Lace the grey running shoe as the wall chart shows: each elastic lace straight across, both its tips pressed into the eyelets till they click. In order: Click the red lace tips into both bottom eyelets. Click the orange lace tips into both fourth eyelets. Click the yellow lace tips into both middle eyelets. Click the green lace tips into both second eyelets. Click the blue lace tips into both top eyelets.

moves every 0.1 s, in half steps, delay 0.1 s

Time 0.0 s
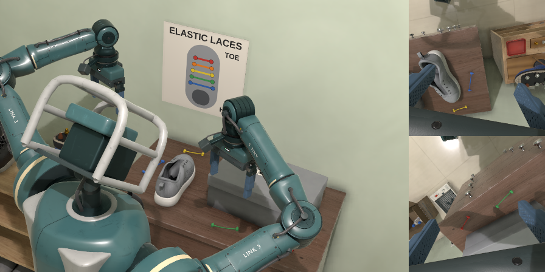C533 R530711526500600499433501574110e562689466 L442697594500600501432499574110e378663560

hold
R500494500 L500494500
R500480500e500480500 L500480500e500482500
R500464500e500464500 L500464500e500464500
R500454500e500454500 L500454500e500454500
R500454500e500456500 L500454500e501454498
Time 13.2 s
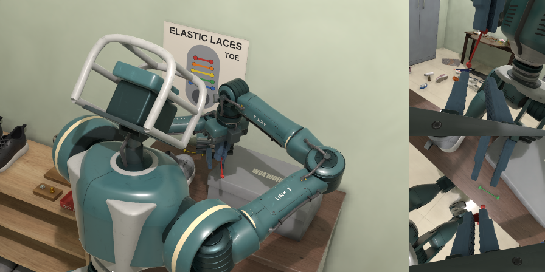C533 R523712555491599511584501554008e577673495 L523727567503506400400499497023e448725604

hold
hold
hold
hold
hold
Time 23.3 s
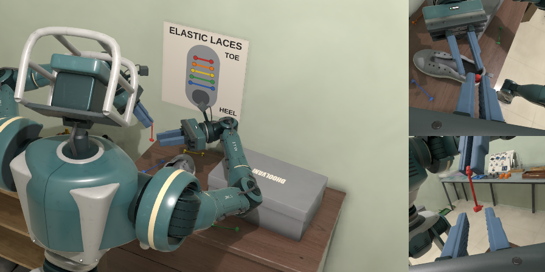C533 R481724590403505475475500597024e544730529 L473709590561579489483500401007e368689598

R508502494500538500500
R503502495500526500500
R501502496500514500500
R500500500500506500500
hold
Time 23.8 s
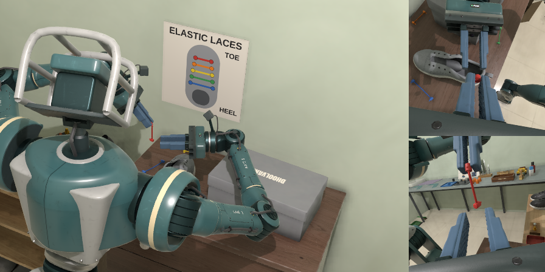C533 R481725588400505496496500600024e551734518 L473709590561579489483500401007e368689598

hold
hold
hold
hold
hold
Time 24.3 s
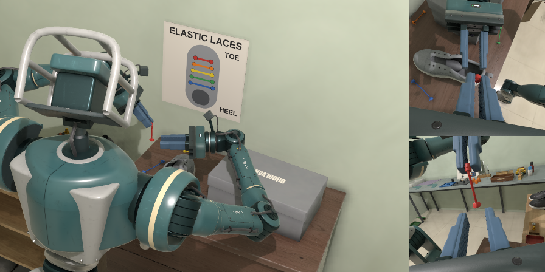C533 R481724588400505496496500600024e551734518 L473709590561579489483500401007e368689598

hold
hold
hold
hold
hold
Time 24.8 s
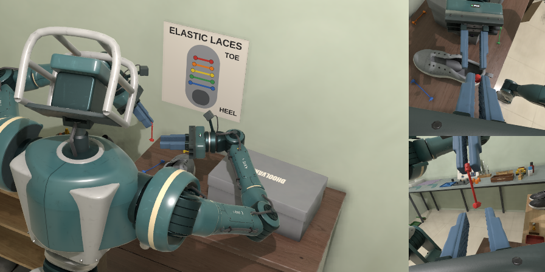C533 R481724588400505496496500600024e551734518 L473709590561579489483500401007e368689598

hold
hold
hold
hold
hold
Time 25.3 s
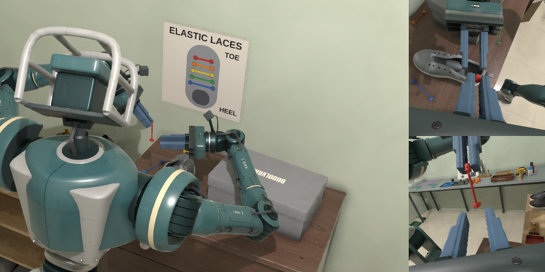C533 R481724588400505496496500600024e551734518 L473709590561579489483500401007e368689598

R502500501500502500500 L504500501499500502500
R506500502500504500500 L507502504499500504500
R517502505500508500500 L517502507500502506500
R527504507500514500500 L528502512503502511500
R542506513500522500500 L542502520504502518500e565472513
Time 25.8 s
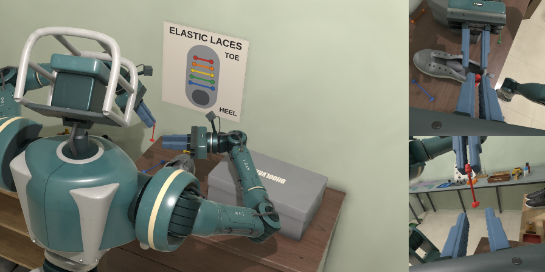C533 R484725589400505502502500600024e552734515 L477710591557582489482500402007e374688599

R555506519499530502500 L555504527504504524500
R567506522499536502500 L564506532505504526500
R570508523498538499500 L570506533507504529500
R572506523498538499500 L571504536509504529500
R572506523500538500500e525492453 L571504536509504529500
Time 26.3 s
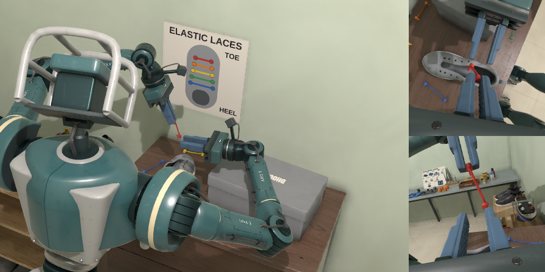C533 R501726595406505533533501594024e559735503 L494711599535593492478499402007e401679600

R567506522500536500500 L568504533507504527500
R560504522500532500500 L561502529506504524500
R547502517500526500500 L546502523505504520500
R534502511500518500500 L535502517505502514500
R519502507500512500500 L522502512504500507500
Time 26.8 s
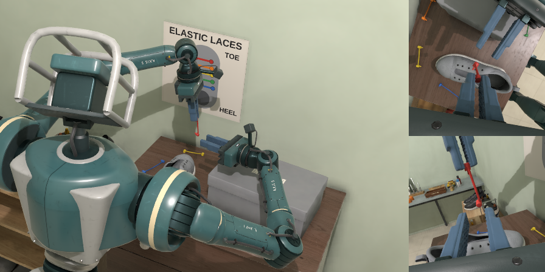C533 R515727600417505556556501583024e563734495 L508712606515599495475499403007e428675591

R511502505 L511502507503500505500
hold
hold
hold
hold
